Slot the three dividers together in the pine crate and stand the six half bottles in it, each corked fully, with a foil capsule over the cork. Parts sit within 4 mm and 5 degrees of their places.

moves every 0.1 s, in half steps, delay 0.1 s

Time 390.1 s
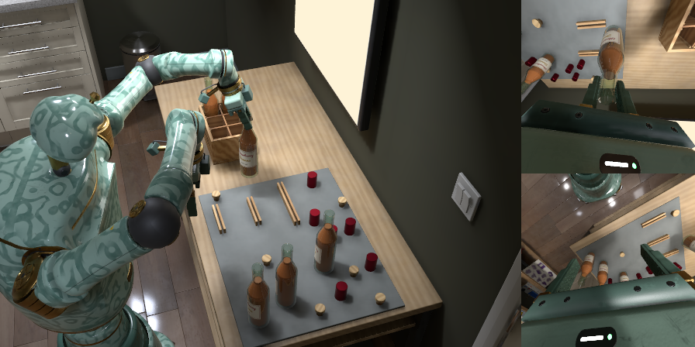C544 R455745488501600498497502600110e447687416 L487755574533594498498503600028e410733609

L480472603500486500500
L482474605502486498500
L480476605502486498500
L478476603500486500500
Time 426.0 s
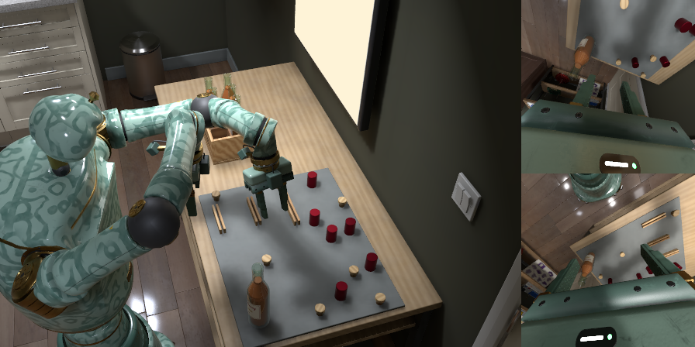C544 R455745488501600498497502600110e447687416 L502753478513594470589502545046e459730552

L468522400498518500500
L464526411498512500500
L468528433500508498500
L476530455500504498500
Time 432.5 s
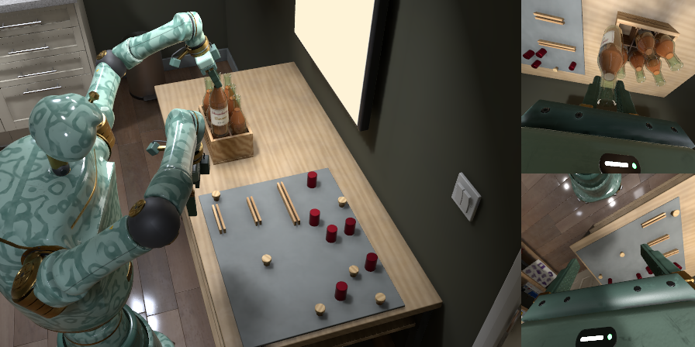C544 R455745489501600498497502600110e447687416 L463746613533594507473503596027e381732614

L492516548
L498520525
L497520509
L498514498
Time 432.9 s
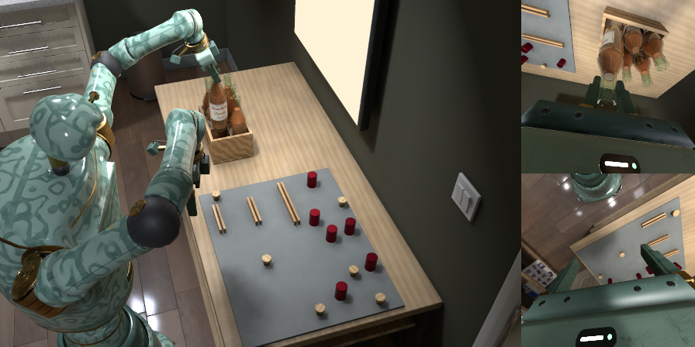C544 R455745489501600498497502600110e447687416 L462750622533594508470503595027e378732614

hold
hold
hold
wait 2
L497494494
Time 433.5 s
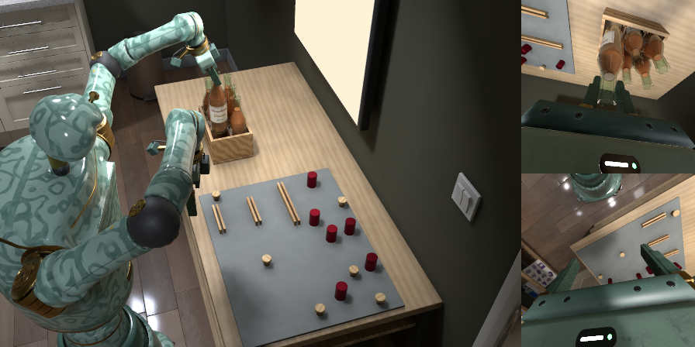C544 R455745489501600498497502600110e447687416 L462752622532594508470503595027e377732614

hold
hold
hold
L498498498
L498504500
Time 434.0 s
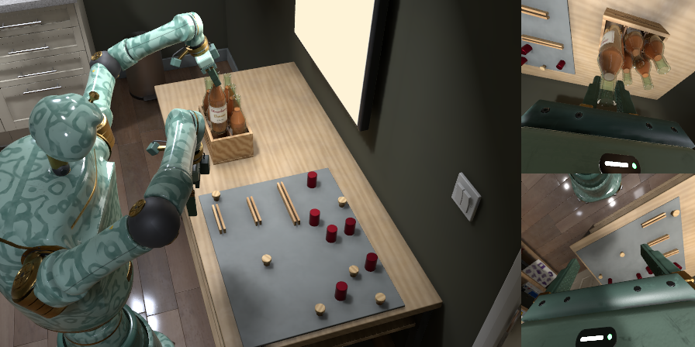C544 R455745489501600498497502600110e447687416 L462752621532594508470503595027e377732614

L498508500
L498510498
L497512496
L497516496
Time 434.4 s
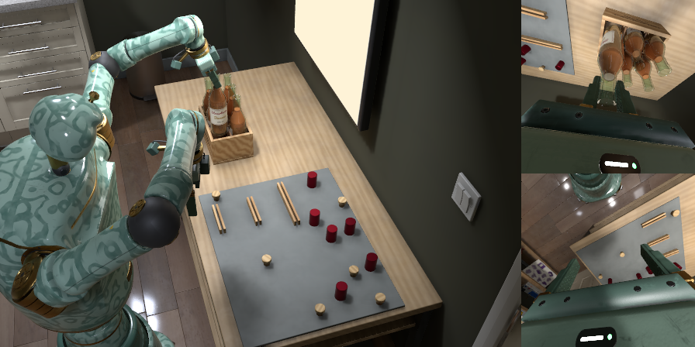C544 R455745489501600498497502600110e447687416 L462755622533594508470503595027e376733614

L498526498
L498538498
L496546499
L496548499
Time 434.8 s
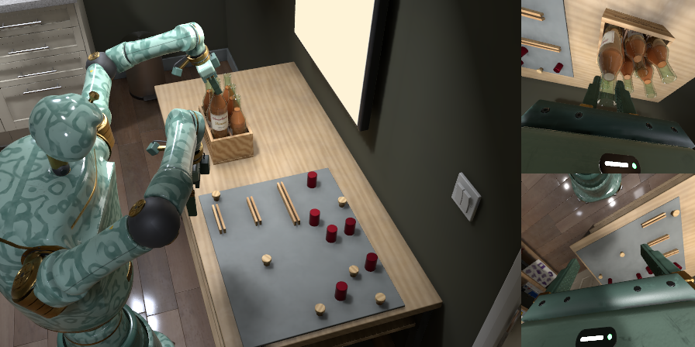C544 R455745489501600498497502600110e447687416 L462761621533594508470503595027e373733614

L495550497e490510500
L495550497
L498542498
L500534498
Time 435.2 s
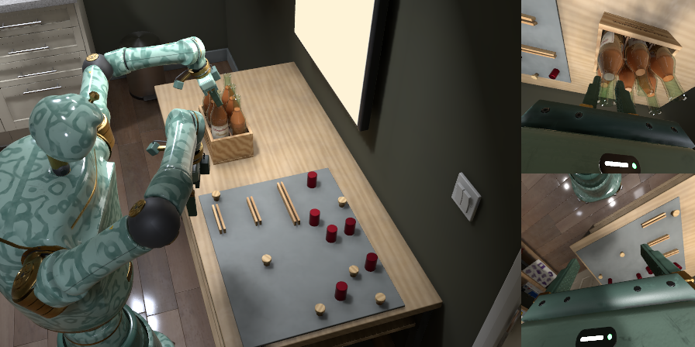C544 R455745489501600498497502600110e447687416 L462773621533594508470503595027e370735613

L500522498
L497514496
hold
hold
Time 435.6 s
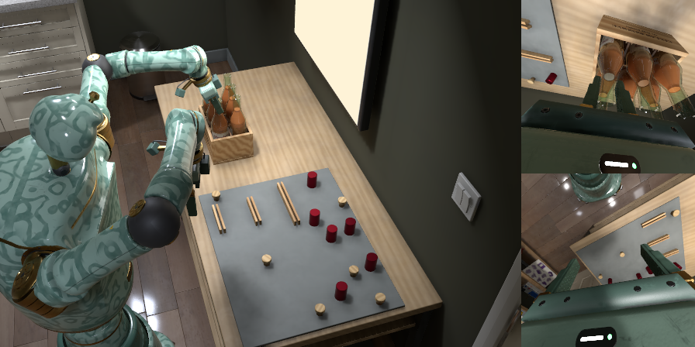C544 R455745489501600498497502600110e447687416 L462780621533594508470503595027e370735613

hold
L498500500500500500519
hold
hold
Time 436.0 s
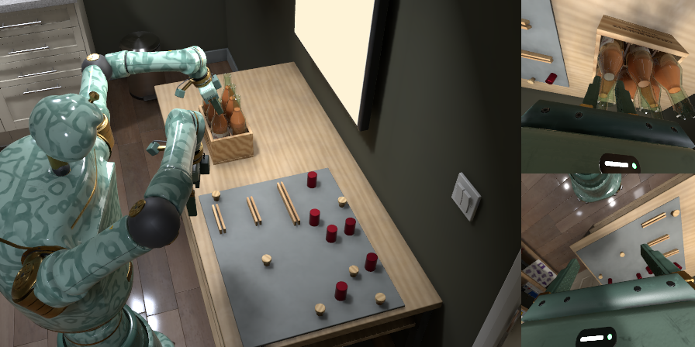C544 R455745488501600498497502600110e447687416 L462780621533594508470502595039e370735613

hold
L500498500
L500484498
L497466496
L490446492500496502500
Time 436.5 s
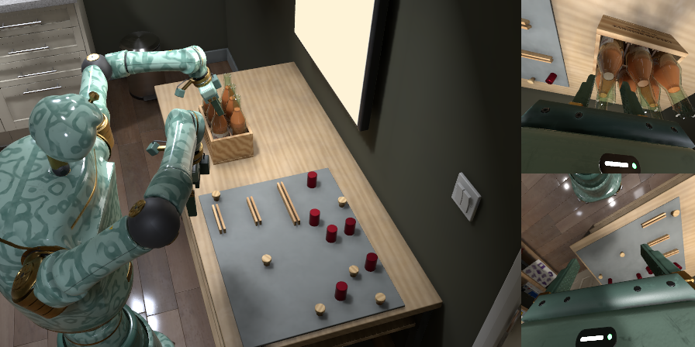C544 R455745488501600498497502600110e447687416 L462779621533594508470503595046e370734613

L483432483500494502500
L474440470499490504500
L470460455499488504500
L476488435499486504500e500502500
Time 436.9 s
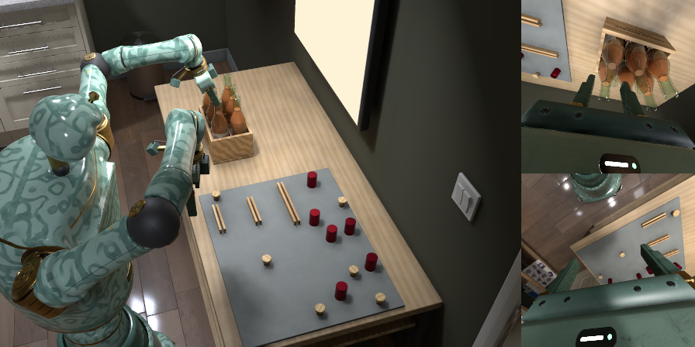C544 R455745488501600498497502600110e447687416 L458767618531595509466502594046e369733613

L486514419497482507500
L500536409495480507500
L512552405495480507500
L520558405495480507500
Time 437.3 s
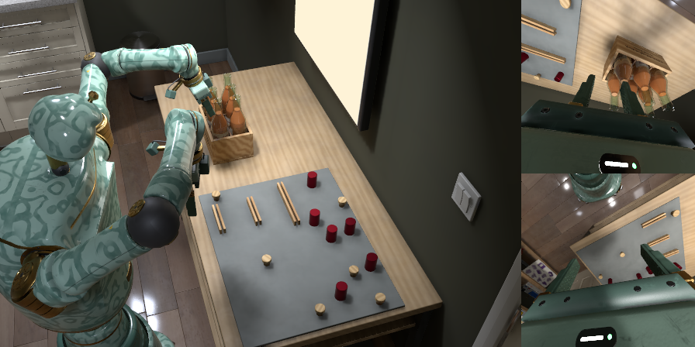C544 R455745488501600498497502600110e447687416 L456768602526596512454502589046e371733613

L524560406495480507500
L521568411495480507500
L516574416495480507500
L507580424495480505500
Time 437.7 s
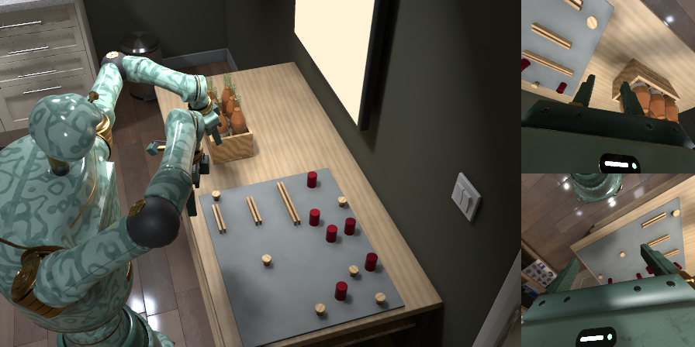C544 R455745488501600498497502600110e447687416 L461782582520597513441502580046e387734614

L500586431495480505500
L491590449494482503500
L486590466496486503500
L488582480496490501500e521520492
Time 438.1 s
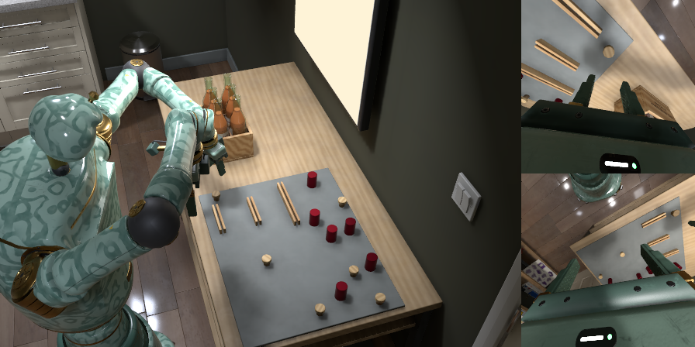C544 R455745488501600498497502600110e447687416 L461801568514598512429501571046e401739612

L494568489498494500500
L497546496
L498530500
L498514500
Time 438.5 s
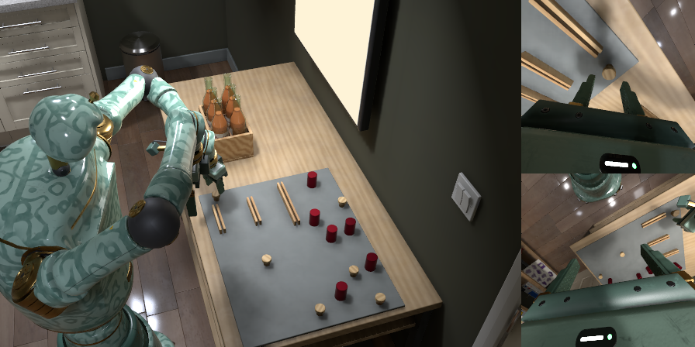C544 R455745488501600498497502600110e447687416 L460816565512599512426501567046e405744610

hold
hold
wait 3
L500500502
hold
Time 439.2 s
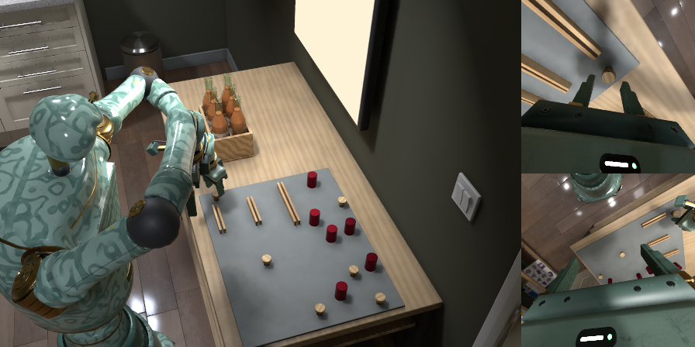C544 R455745488501600498497502600110e447687416 L460818565512599511426502567046e405744610

hold
hold
L500512498
L497524496
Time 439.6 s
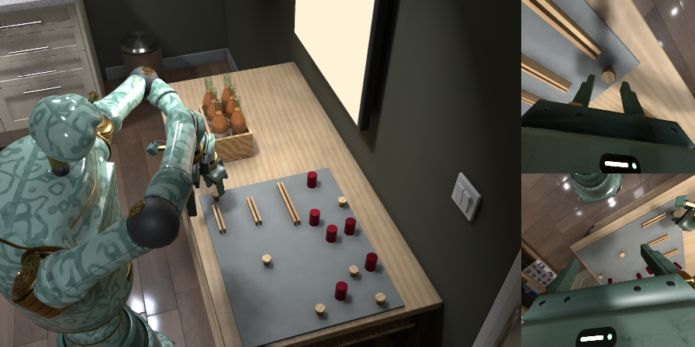C544 R455745488501600498497502600110e447687416 L460818566512599511426502567046e405744610

L498526498
L498520502
hold
L500502500
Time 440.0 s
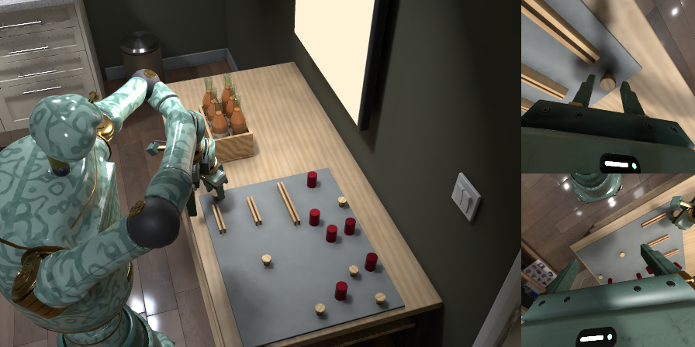C544 R455745488501600498497502600110e447687416 L460823566512599511426501567046e406746610

hold
L500500498500500498460
L498498500500500498460
L498498500500500500460
L500498500500500500490
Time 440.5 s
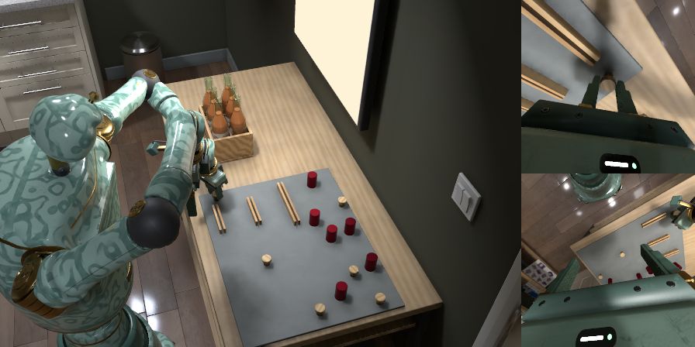C544 R455745488501600498497502600110e447687416 L460823566513599511426502567026e406746610

L500490500500500500490
L500476500500500500490
L500454500
L498430502
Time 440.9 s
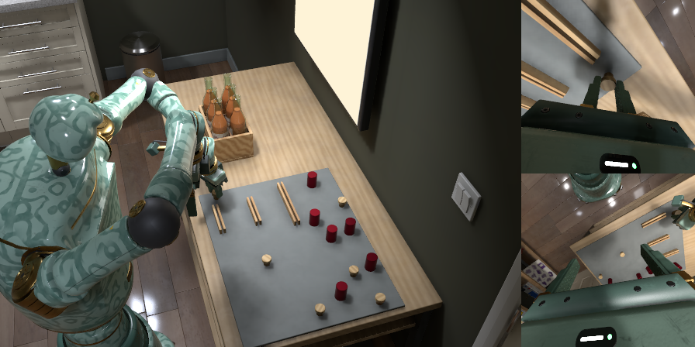C544 R455745488501600498497502600110e447687416 L460821566513599511426502567026e405745610

L499412506
L498400513
L500394524
L502396534
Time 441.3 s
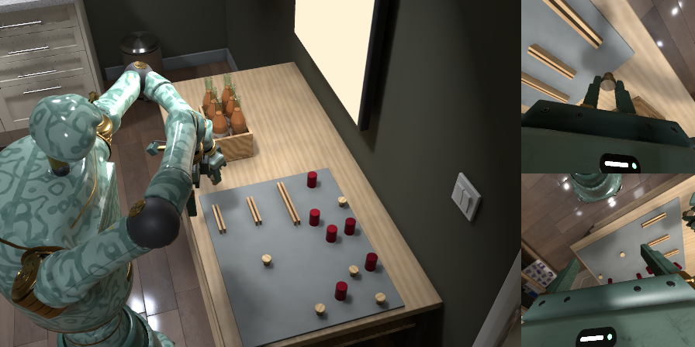C544 R455745488501600498497502600110e447687416 L460803567513598511426503567026e401740612

L508400545
L512406559
L515416573
L518424582
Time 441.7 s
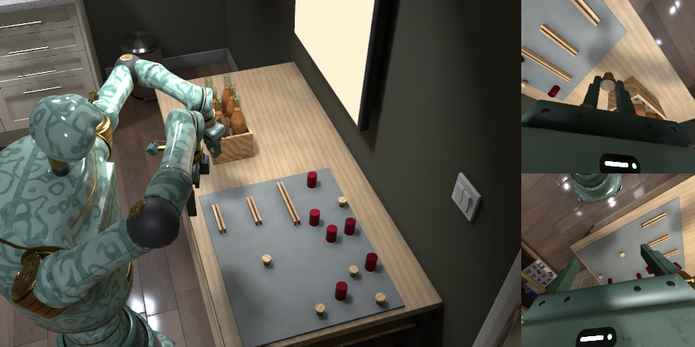C544 R455745488501600498497502600110e447687416 L461782577513599511426502567026e394735613

L522436590
L525444595
L526452599
L524458601
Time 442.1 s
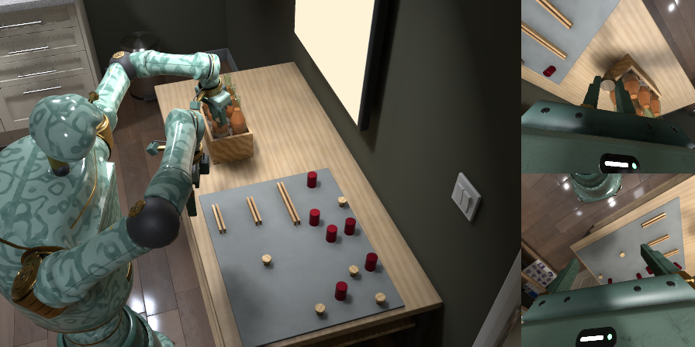C544 R455745488501600498497502600110e447687416 L466768595513599510426502567026e391733614

L522462604
L520466604
L517468609
L515472609e530490497
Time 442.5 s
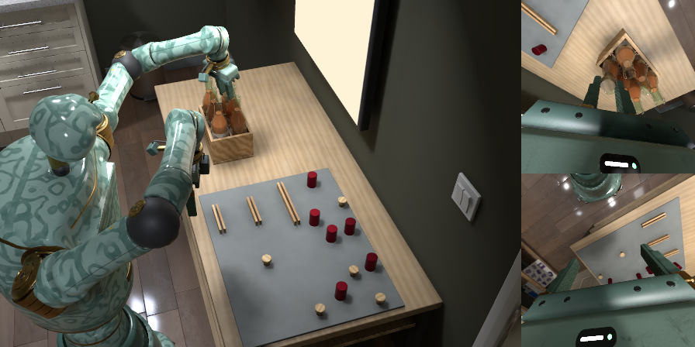C544 R455745488501600498497502600110e447687416 L471759617512599510426503567026e394732613

L509476608e532488494
L501480609e535486494
L490490605
L483502598
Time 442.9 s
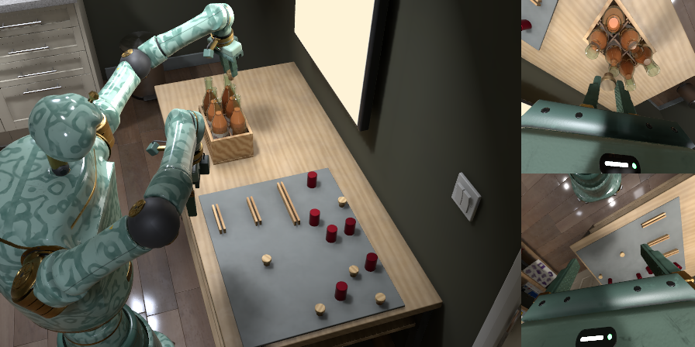C544 R455745488501600498497502600110e447687416 L473754641513599510426503567026e402730612

L479516579
L481528554
L487534531
L492530514
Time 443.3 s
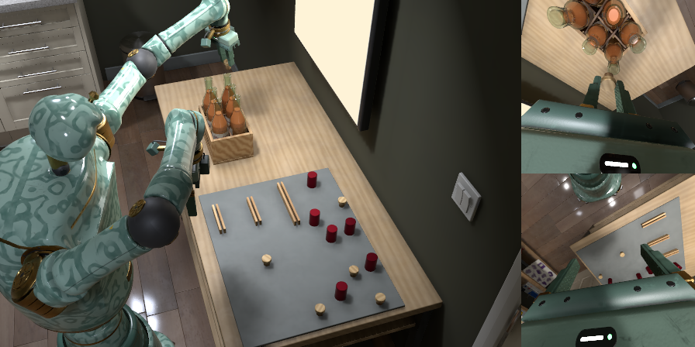C544 R455745488501600498497502600110e447687416 L469757657513599510426503567026e406729610

L496520503
hold
L500502498
hold
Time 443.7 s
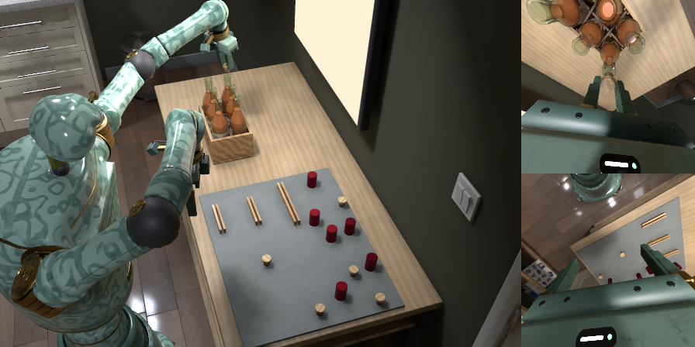C544 R455745488501600498497502600110e447687416 L468762659513599511426502567026e404731611

hold
L498500500
L498506498
L498508498
L498508498
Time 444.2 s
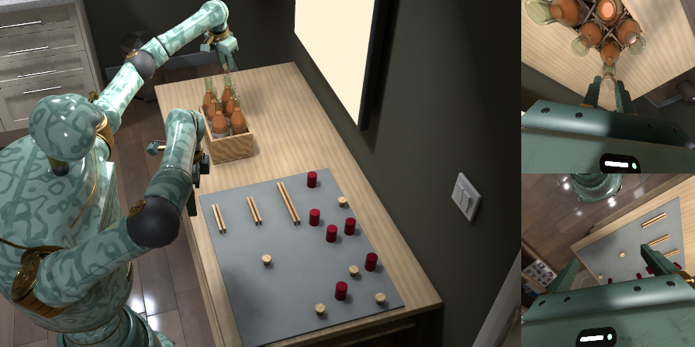C544 R455745488501600498497502600110e447687416 L468763659513599511426502567026e403731611

L496508501
L496510501
L498510498
L500508498
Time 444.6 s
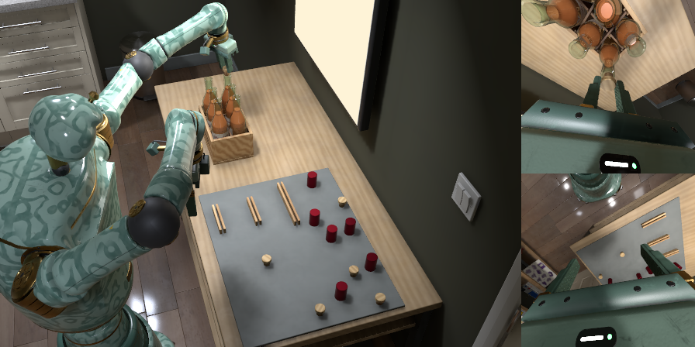C544 R455745488501600498497502600110e447687416 L467765659513599511426502567026e402732612

L498508498
L498508498
L498508500
L498508500
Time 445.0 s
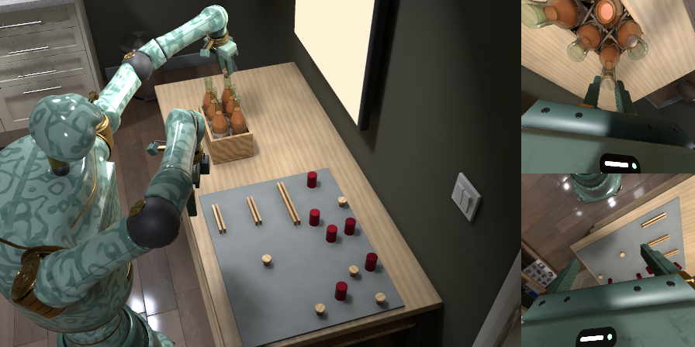C544 R455745488501600498497502600110e447687416 L467767659513599511426502567026e401732612

L500510500
L500510500
L498508500
L496508499
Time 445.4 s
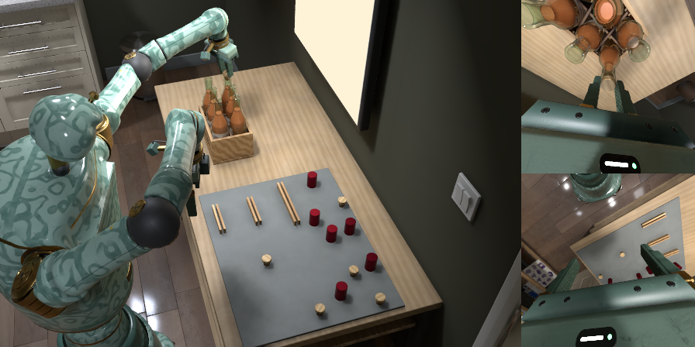C544 R455745488501600498497502600110e447687416 L468769659513599511426502567026e401733612

L496512501
hold
L500500502500500500500
hold
